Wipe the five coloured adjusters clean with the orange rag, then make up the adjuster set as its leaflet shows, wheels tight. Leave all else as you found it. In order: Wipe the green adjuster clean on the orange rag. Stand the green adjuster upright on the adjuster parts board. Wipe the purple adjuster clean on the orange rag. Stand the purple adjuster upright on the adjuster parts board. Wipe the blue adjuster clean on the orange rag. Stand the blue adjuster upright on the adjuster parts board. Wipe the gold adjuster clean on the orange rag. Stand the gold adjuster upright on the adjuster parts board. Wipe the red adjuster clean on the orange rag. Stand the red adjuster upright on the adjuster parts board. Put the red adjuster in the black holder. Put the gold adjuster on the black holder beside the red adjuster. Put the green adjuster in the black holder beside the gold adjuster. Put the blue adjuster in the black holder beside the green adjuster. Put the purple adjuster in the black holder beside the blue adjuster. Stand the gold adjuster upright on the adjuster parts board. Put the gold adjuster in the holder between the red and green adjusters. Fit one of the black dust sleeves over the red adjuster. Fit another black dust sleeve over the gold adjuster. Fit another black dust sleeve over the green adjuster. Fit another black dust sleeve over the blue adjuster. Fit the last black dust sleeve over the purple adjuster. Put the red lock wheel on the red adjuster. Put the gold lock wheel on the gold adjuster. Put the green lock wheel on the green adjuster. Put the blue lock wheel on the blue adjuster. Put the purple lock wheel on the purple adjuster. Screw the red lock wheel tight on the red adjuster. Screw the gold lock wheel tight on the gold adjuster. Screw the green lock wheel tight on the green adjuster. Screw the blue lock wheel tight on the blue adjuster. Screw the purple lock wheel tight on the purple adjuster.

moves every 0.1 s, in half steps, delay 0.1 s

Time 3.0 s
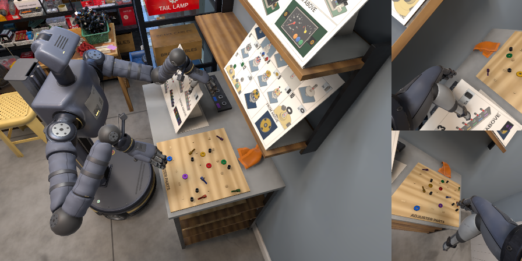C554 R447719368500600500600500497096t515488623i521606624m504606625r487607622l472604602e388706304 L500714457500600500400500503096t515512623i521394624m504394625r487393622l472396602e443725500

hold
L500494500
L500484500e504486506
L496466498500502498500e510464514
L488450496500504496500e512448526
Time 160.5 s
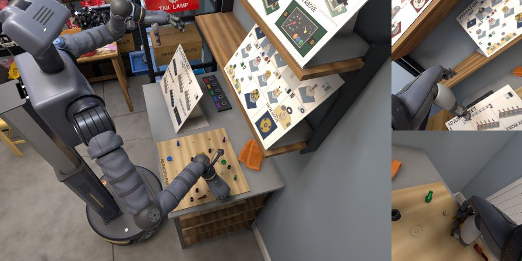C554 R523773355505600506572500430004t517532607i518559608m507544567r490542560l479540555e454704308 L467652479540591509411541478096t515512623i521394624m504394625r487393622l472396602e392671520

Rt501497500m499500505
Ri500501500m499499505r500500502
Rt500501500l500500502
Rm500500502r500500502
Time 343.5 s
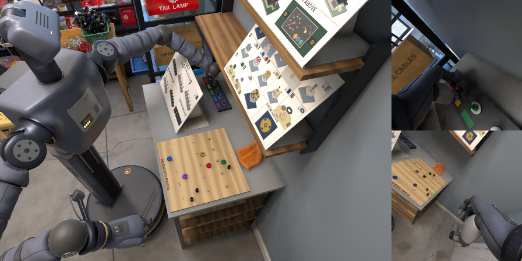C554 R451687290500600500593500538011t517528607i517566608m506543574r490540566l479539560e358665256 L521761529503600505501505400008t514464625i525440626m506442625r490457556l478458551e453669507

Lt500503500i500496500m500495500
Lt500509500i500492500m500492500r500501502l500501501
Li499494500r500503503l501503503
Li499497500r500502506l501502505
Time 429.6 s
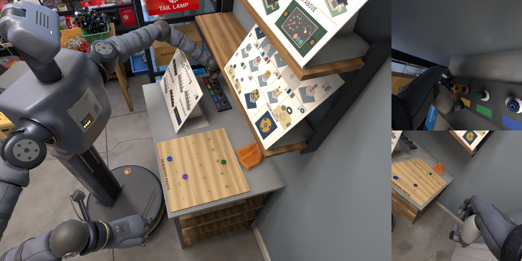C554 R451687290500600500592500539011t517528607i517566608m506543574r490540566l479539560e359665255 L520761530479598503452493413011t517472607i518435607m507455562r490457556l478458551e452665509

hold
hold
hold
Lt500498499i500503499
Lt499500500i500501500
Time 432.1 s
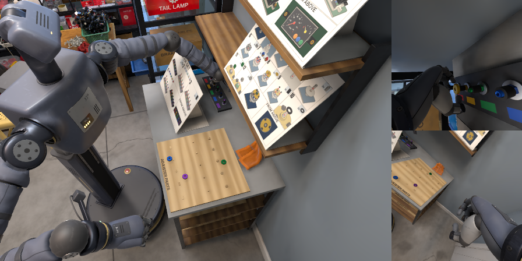C554 R451687290500600500592500538011t517528607i517566608m506543574r490540566l479539560e359665255 L520762531451579537436496423021t517478607i517428607m507456574r490460566l479461559e464671496

hold
hold
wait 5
Lt500495499i500505500
hold
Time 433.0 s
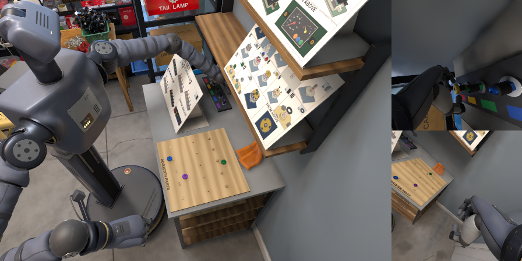C554 R451687290500600501592500539011t517528607i517566608m506543574r490540566l479539560e359665255 L520762531450577540434497425021t517478607i517428607m507456574r490460566l479461559e465672495

Lt500495500
Li500505500
hold
Lt500503500i500501500
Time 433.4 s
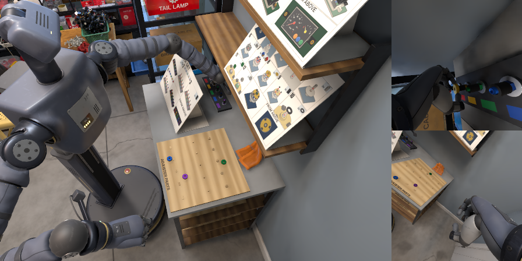C554 R451687290500600501592500538011t517528607i517566608m506543574r490540566l479539560e359665255 L520762531450577540434497425013t517473607i517434608m507456574r490460566l479461559e465672495

Lt500500499i500501499m500500499r500500499l500500499
Lt501497498i501503498m500500497r500500497l500500497
hold
Lt501496499i501505499m500500497r500500497
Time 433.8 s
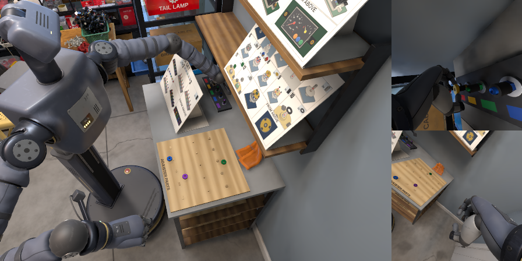C554 R451687290500600500592500538011t517528607i517566608m506543574r490540566l479539560e359665255 L520762531450577540434497425013t517473606i518435607m507456572r490460564l479461557e465672495

Lt500497499m500500497r500500497l501499498
Lm500500497l501499498
Lt500497499i501505498m500500497r500500497l501499498
Lm500500497l500500498
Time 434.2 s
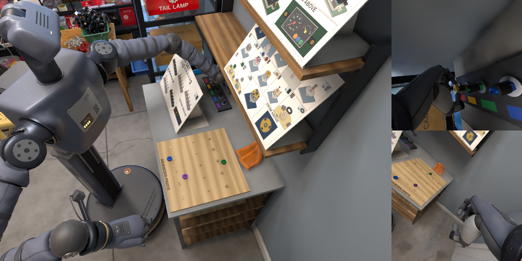C554 R451687290500600501592500538011t517528607i517566608m506543574r490540566l479539560e359665255 L520762531450577540434497425011t518472606i518435608m507456568r490460561l479460555e465672495

L500498500m500500497r500499497l500500498
L500496500
L500494500m500500497r500499498l500499498
hold
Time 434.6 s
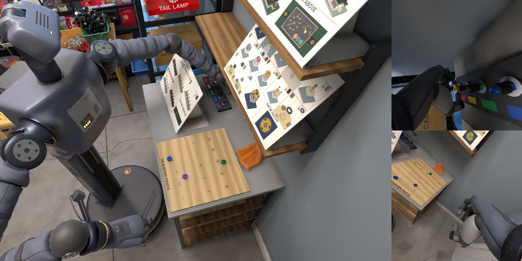C554 R451687290500600500592500538011t517528607i517566608m506543574r490540566l479539560e359665255 L520761531450577540434497425011t518472606i518435608m507456565r490459558l479460553e464671495

hold
L497498501t499497499m500499499r499499499l500499499
hold
L500500500
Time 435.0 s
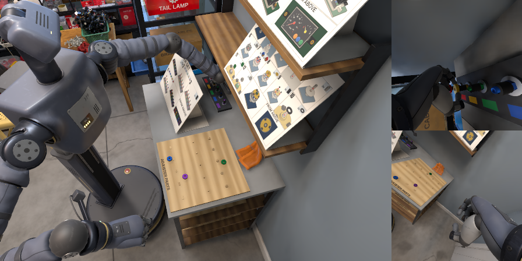C554 R451687290500600501592500538011t517528607i517566608m506543574r490540566l479539560e359665255 L519761531450577540434497425011t517472607i518435608m507456563r490458556l478458551e464671496

hold
hold
hold
hold
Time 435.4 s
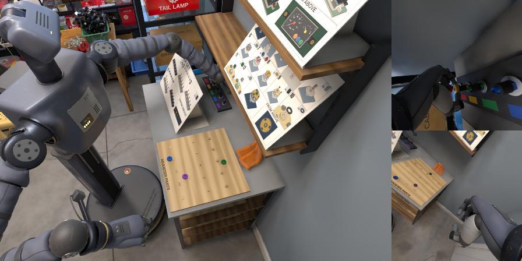C554 R451687290500600501592500539011t517528607i517566608m506543574r490540566l479539560e359665255 L520761531450577540434497425011t517472607i518435608m507455562r490458556l478458551e464671495

L500496500
L500492500
L500488500
L500486500
L501482496
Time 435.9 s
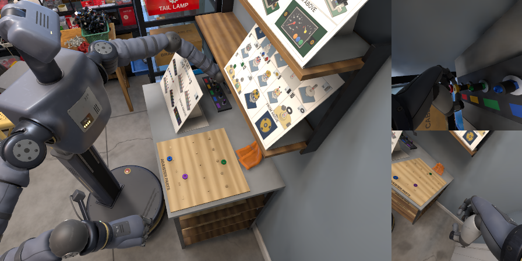C554 R451687290500600501592500538011t517528607i517566608m506543574r490540566l479539560e359665255 L519759531450577540434497425011t517472607i518435608m507455562r490458556l478458551e464670497

L504476489499504497500
L513466464496512494500
L524462441495518492500
L533480412491520490500e507480498
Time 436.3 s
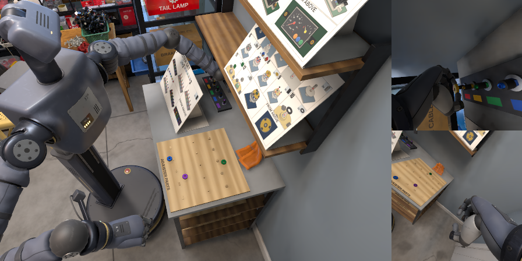C554 R451687290500600500592500539011t517528607i517566608m506543574r490540566l479539560e359665255 L522753526455579542430497429011t517472607i518435608m507455562r490458556l478458551e462665500

L536502390487520489500e520492482
L541512377485520488500
L541514377485518488500
L543512377483518489500
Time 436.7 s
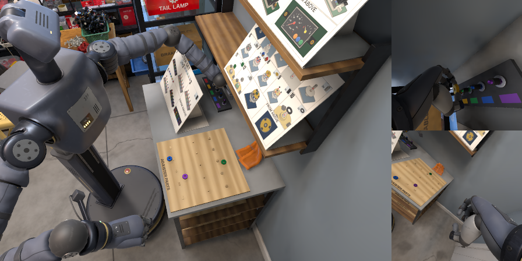C554 R451687290500600501592500538011t517528607i517566608m506543574r490540566l479539560e359665255 L530754502468586540420498440011t517472607i518435608m507455562r490458556l478458551e466665495

L544506380481518489500
L544500380481516489500e528502459
L543498379482516491500e527502457
L541498379482518491500e527504455
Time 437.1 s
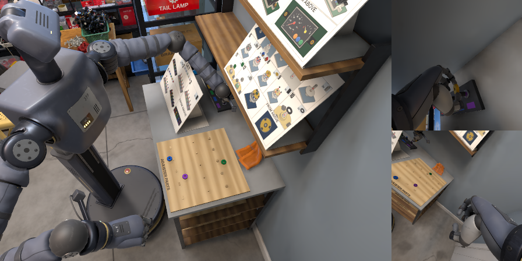C554 R451687290500600500592500538011t517528607i517566608m506543574r490540566l479539560e359665255 L540755476480593532413498451011t517472607i518435608m507455562r490458556l478458551e472666486

L534500380480518490500e522508459
L517500378480518490500e518506464
L498502378479518492500e513506471
L482502376479520492500e511506476
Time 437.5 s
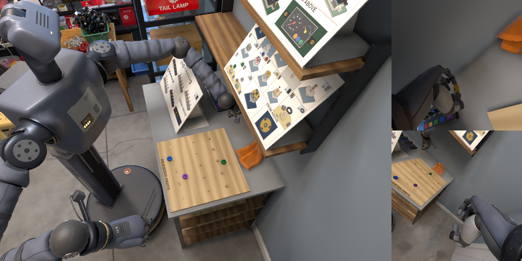C554 R451687290500600501592500538011t517528607i517566608m506543574r490540566l479539560e359665255 L546755450489597521407497463011t517472607i518435608m507455562r490458556l478458551e476667478

L473502377479520492500e508508479
L467502377479522492500e508510477
L460504383481522495500t501497498i500505498r500499499e506512479
L445504394481522495500e502512488
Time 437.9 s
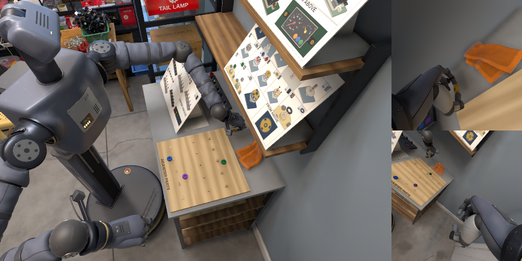C554 R451687290500600500592500539011t517528607i517566608m506543574r490540566l479539560e359665255 L540756423496600507402498479011t517472607i518435608m507455562r490458556l478458551e478669473

L430504408478522496500
L411502424478522496500
L397500438477522498500
L387502448479522499500e483514528
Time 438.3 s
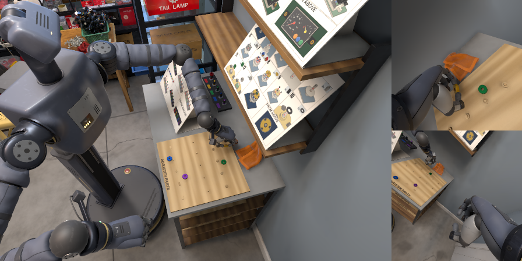C554 R451687290500600501592500539011t517528607i517566608m506543574r490540566l479539560e359665255 L524756403500600492400499495011t518472606i518435608m507455562r490457556l478458551e476673476

L383502453479524499500e482518525
L385504453478524501500e482524521
L389508455480522503500e484528515
L399518461482520504500e485532505
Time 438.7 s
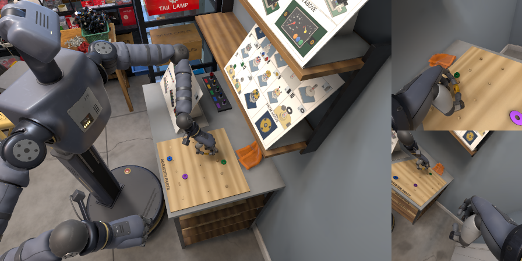C554 R451687290500600501592500539011t517528607i517566608m506543574r490540566l479539560e359665255 L500757392497597478401500512011t518472606i518435608m507455562r490457556l478458551e472677480

L414528466484518503500e485536501
L435534474489514502500e487536495
L454536481493510502500e489532494
L473528488495506502500e491522495
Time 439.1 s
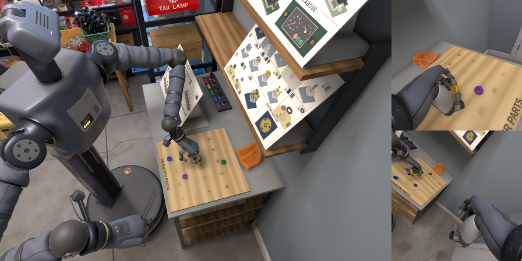C554 R451687290500600501592500538011t517528607i517566608m506543574r490540566l479539560e359665255 L483762385493595469403500523011t518472606i518435608m507455562r490457556l478458551e470685480

L487516495e494512498
L496506499e498504499
Le500502500
hold
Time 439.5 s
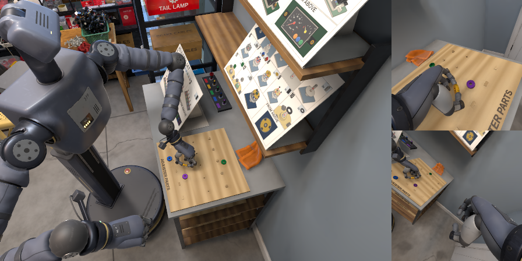C554 R451687290500600500592500539011t517528607i517566608m506543574r490540566l479539560e359665255 L480766384491594467403500525011t518472606i518435608m507455562r490457556l478458551e469686479

hold
L502504501489500502500
L502510501475500506500
L501518503460500511500
L501520503451500512500
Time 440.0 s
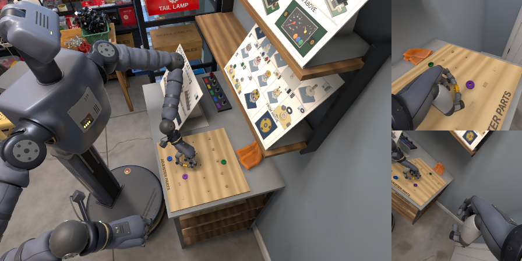C554 R451687290500600501592500539011t517528607i517566608m506543574r490540566l479539560e359665255 L480767383489589456403500525011t518472606i518435608m507455562r490457556l478458551e464689484

L499518504457500512500e448536536
L499512504467500507500e457530525
L502506501482500504500e474520514
Lt499498499
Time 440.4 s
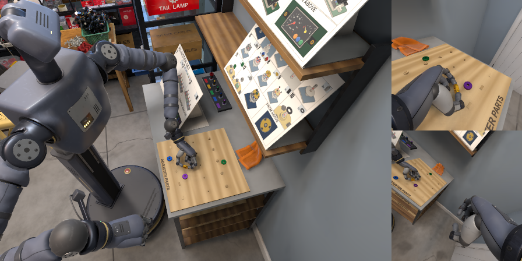C554 R451687290500600501592500538011t517528607i517566608m506543574r490540566l479539560e359665255 L480769383483573434403500525011t518472606i518435608m507455562r490457556l478458551e455696490

hold
hold
hold
hold
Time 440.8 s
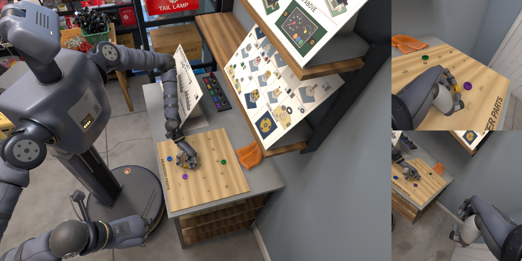C554 R451687290500600501592500538011t517528607i517566608m506543574r490540566l479539560e359665255 L480770383483572433403500525011t517472607i518435608m507455562r490457556l478458551e455696490

hold
L498504499497500501500
L498508499
L500508500496500500500
L500506500496500500500
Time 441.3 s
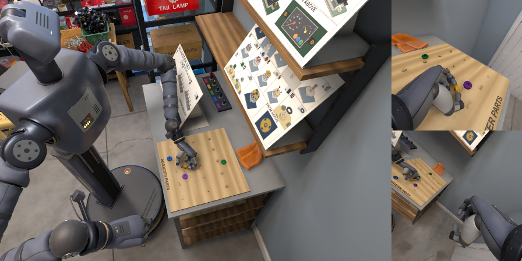C554 R451687290500600501592500539011t517528607i517566608m506543574r490540566l479539560e359665255 L480770383482571432403500525011t517472607i518435608m507455562r490457556l478458551e454697490

hold
hold
hold
Lt500499499i501503499
Lt500501500i500501500
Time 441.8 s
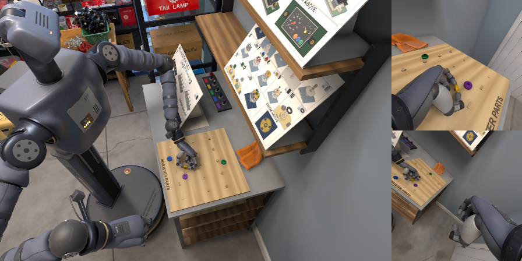C554 R451687290500600501592500539011t517528607i517566608m506543574r490540566l479539560e359665255 L480771383483570431403501525011t517472607i518435608m507455562r490457555l478458550e454698490

L498506499t500502500i500498500
Lt500503501i500497500
Lt499504500i499496500
Lt499505500i499495500m500501503r500501502l500501502
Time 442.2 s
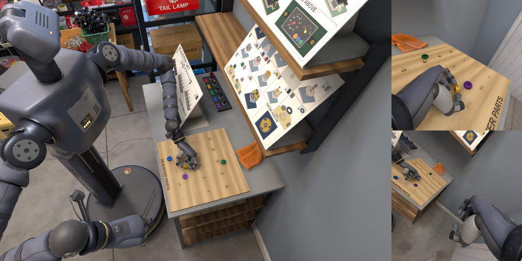C554 R451687290500600500592500539011t517528607i517566608m506543574r490540566l479539560e359665255 L480771383483571431403501525015t517474607i518433608m507455562r490457555l478458550e454698490

Lt499503499m500501507r500501503l500501504
Lm500502507r500502507l500503508
L500506500m500501507r500500505l500502507
Lm500500505r500501503l500501506
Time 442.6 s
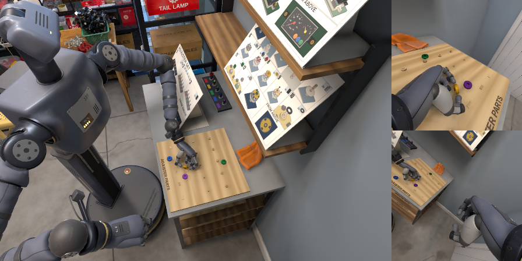C554 R451687290500600500592500539011t517528607i517566608m506543574r490540566l479539560e359665255 L480771383483571431403501525020t516478606i517429608m507457569r490459560l479461555e454698490

Lr500500502l500500506
Lr500500502l499500507
Lm500500501r500500502
Lr500500502l498498506
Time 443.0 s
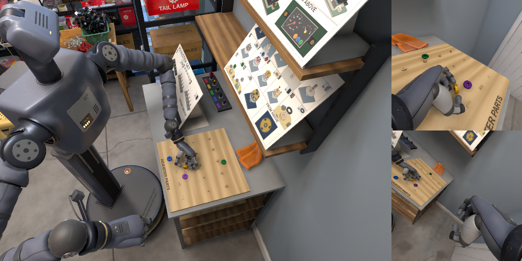C554 R451687290500600500592500538011t517528607i517566608m506543574r490540566l479539560e359665255 L480771383483571432403501525020t516478606i517429608m507457573r490459564l479463560e454698490

hold
L503504497504500501500t500502500i500498499
L503500497516500497500
L506496496533498493500i500498500l499499501
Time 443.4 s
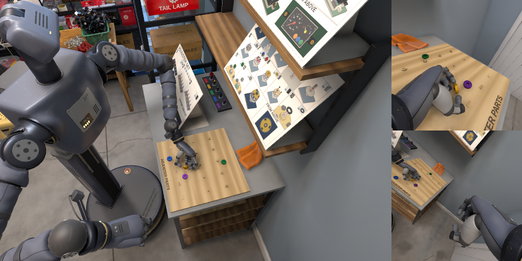C554 R451687290500600500592500538011t517528607i517566608m506543574r490540566l479539560e359665255 L480771383484573434403501524021t516479606i517428607m507457574r490459566l478461564e456696489

L504490495551496489500l500500499
L498488495563498485500l501500497e572460426
L496492499569500485500l501500497e565470411
L498496499571500486500e555484399
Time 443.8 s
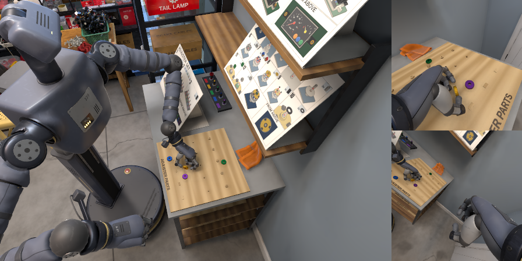C554 R451687290500600500592500538011t517528607i517566608m506543574r490540566l479539560e359665255 L481770383493593465403501523023t516480606i517426608m507457574r490459566l478461563e470689475

L498498499571500486500l501500498
L498498499570500483500e531500381
L499498497570500483500
L499500497570500483500l500501499
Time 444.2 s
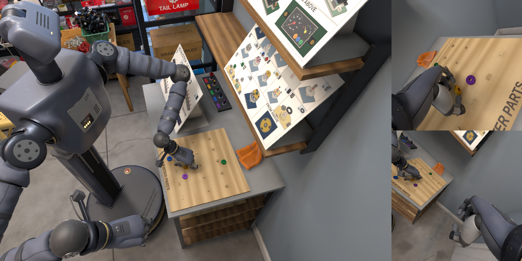C554 R451687290500600500592500538011t517528607i517566608m506543574r490540566l479539560e359665255 L481770385504599514403501522023t516480606i517426608m507457574r490459566l479460561e476689452

L499498497569500485500e495510376
L499500497569500485500l500500499
L499504497565500486500
L496508499555500489500
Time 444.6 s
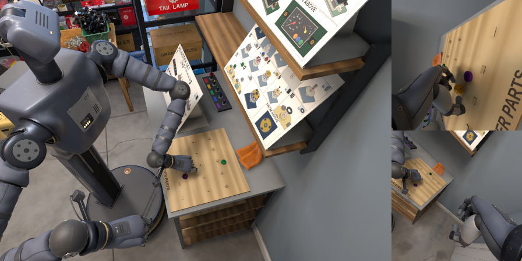C554 R451687290500600500592500538011t517528607i517566608m506543574r490540566l479539560e359665255 L481769386514579559403500523023t516480606i517426608m507457574r490459566l479461560e473692428

L499508497540500489500
L498506499524500494500
L500502500511500498500
hold
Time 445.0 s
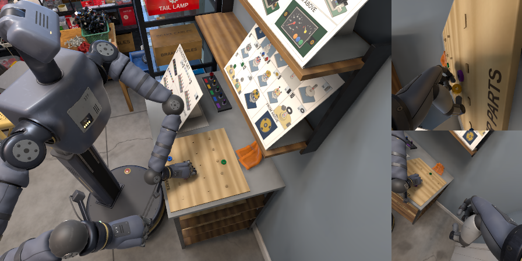C554 R451687290500600501592500539011t517528607i517566608m506543574r490540566l479539560e359665255 L481770387518560578402500522023t516480606i517426608m507457574r490459566l479461559e469695419

hold
hold
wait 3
Lt501495500i501505500
hold
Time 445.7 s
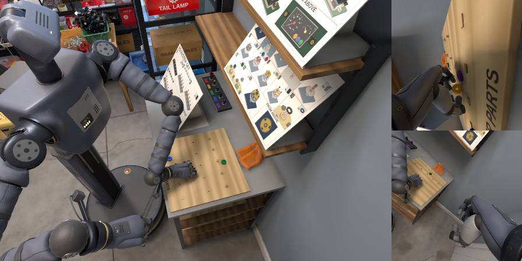C554 R451687290500600501592500538011t517528607i517566608m506543574r490540566l479539560e359665255 L481770387518560578403500522022t516479606i517427608m507457574r490459566l479461559e468695418

Li500505500
Lt500498500i500505500
Li500505500
Lt500498500i501505500
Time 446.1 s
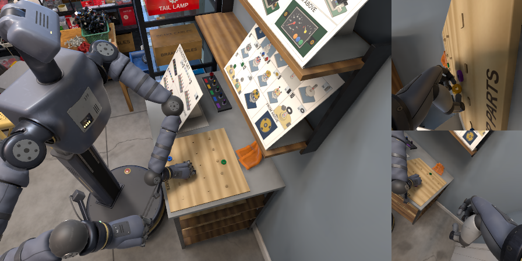C554 R451687290500600501592500538011t517528607i517566608m506543574r490540566l479539560e359665255 L481770387518560578403500522014t517475606i517434608m507457574r490459566l479461559e468695418

Lt501497500i501505500
Lt500500499i500501500
Lt500498499i500503498m500500498r500500498l500500499
Lt500497499m500500497r500500497l501500497
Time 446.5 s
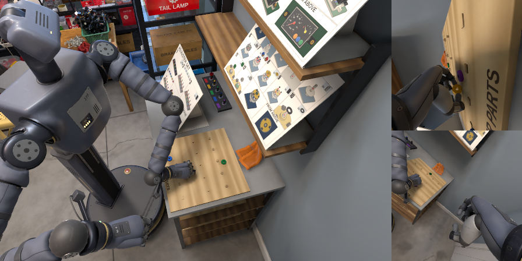C554 R451687290500600501592500538011t517528607i517566608m506543574r490540566l479539560e359665255 L481770387518560578403500522013t517474606i518436608m507457574r490459565l479461559e469695418

Lt500495499i501505498m500500497
Lm500500497r500500497l501500497
Lm500500497r500500497
Lm500500497l500500498
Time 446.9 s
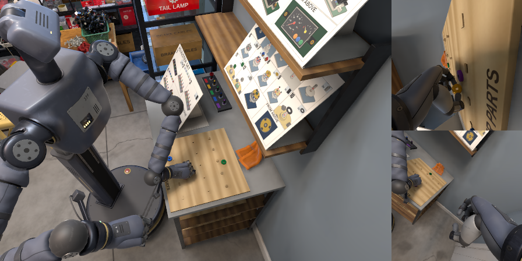C554 R451687290500600501592500538011t517528607i517566608m506543574r490540566l479539560e359665255 L481770387518560578403500522011t517472607i518436608m507457569r490460561l479461556e469695418

Lm500500497r500500497l500500498
L501500503491500501500m500500497l500500498e510492508
L501498503479500505500m500500497r500499497l500499498
L501496503460500509500
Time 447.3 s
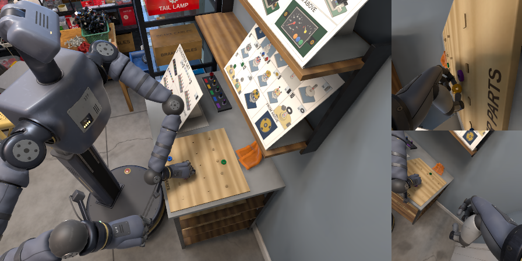C554 R451687290500600501592500539011t517528607i517566608m506543574r490540566l479539560e359665255 L481770387517566573403500523011t517472607i518436608m507457566r490459558l479460553e471694421

L500496504444500513500i501506498m500499498l500499498
L502496505432500516500m500499498r499499499e529478611
L502498505428500516500
L501502503428500516500
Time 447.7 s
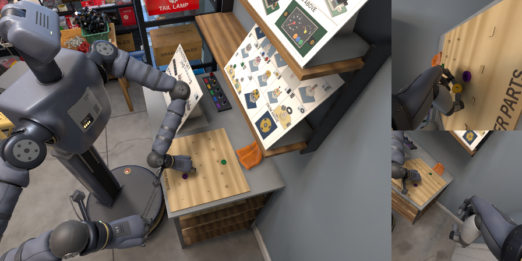C554 R451687290500600501592500539011t517528607i517566608m506543574r490540566l479539560e359665255 L481770386509593536403500523011t517472607i518436608m507456563r490458557l478459551e476690443

L499504504430500517500m500499499r500499499l500499499e493492623
L499504502430500517500
L501506503431500515500e471498613
L500508504439500514500
